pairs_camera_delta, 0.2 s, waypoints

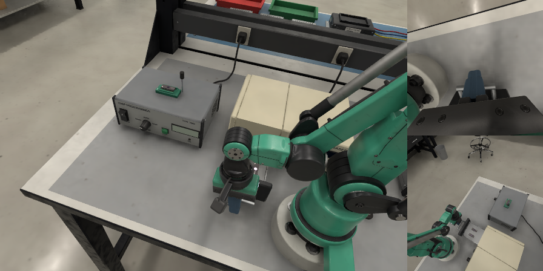R 62 143 503, 6 73 68, -95 -17 27, 0. Camera 504, 7 -69 -72

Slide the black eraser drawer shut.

position x=+2 y=-3 z=+4 rotation rx=+0.1 ry=+0.0 rz=+0.0 grip=+2
